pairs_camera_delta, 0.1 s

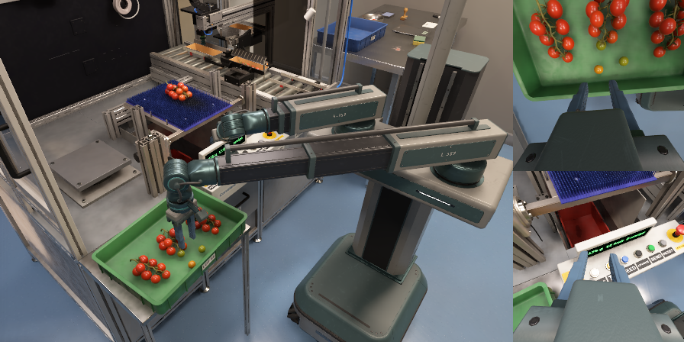R -139 -112 1301, -29 9 95, 92 -23 30, 34. L -200 197 1041, -1 78 63, 57 -51 64, 33. Camera 935, 0 -78 -62

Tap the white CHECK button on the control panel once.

done
